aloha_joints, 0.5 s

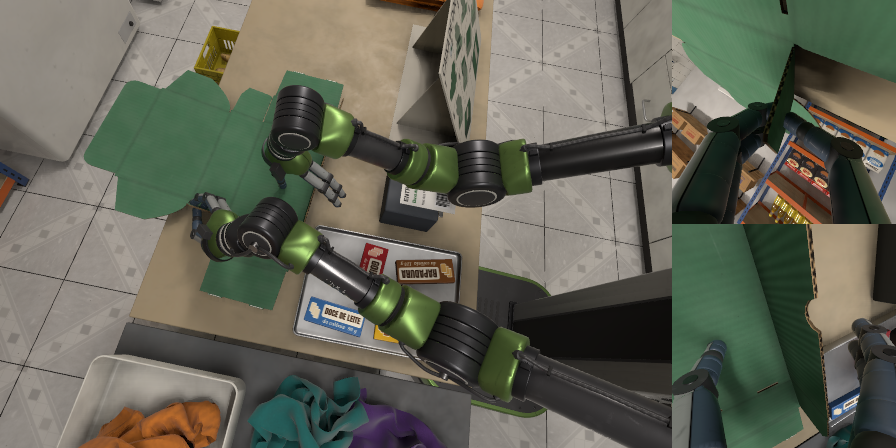R joints -10 49 69 -6 -98 -162, 690 -107 44, -34 6 -94, -92 15 35, 126, tips 0 -70 148, 12 74 147, -12 73 146. L joints -16 49 54 -25 -63 -55, 887 -3 58, 72 -48 -50, 25 85 -46, 0, tips 0 7 144, 12 -7 146, -12 -7 146. Torso joints 434. Base. Camera 590 201 727, 3 -34 -94, -97 -24 5
[-0.276, 0.862, 0.944, -0.429, -1.094, -0.952, 0.00, 0.000, 0.007, 0.144, 0.012, -0.007, 0.146, -0.012, -0.007, 0.146, -0.177, 0.849, 1.196, -0.110, -1.716, -2.832, 1.00, 0.000, -0.070, 0.148, 0.012, 0.074, 0.147, -0.012, 0.073, 0.146, 0.434, 0.000, 0.000, 0.000]

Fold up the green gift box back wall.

[-0.253, 0.768, 1.133, -0.356, -1.062, -1.159, 0.00, 0.000, -0.020, 0.126, 0.012, 0.017, 0.133, -0.012, 0.016, 0.133, -0.168, 0.869, 1.102, -0.088, -1.726, -2.827, 1.00, 0.000, -0.070, 0.147, 0.012, 0.074, 0.147, -0.012, 0.074, 0.146, 0.434, 0.000, 0.000, 0.000]
